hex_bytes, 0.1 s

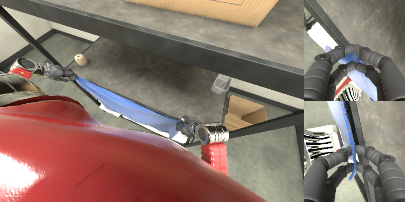R 165 584 151, -16 92 37, 58 -21 78, 0, tips 18 -6 147, 18 8 147, -18 6 147, -18 -5 147. L -544 573 487, 29 82 49, 81 -48 34, 0, tips 18 3 146, 18 -6 147, -18 -4 147, -18 9 144. Head 25 63. Camera 1515, 0 89 45, 100 0 0

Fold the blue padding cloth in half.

800800800800800800FFF800800800800800800800800800800800800800800800800800800FFF800800800800800800800800800800800800800800
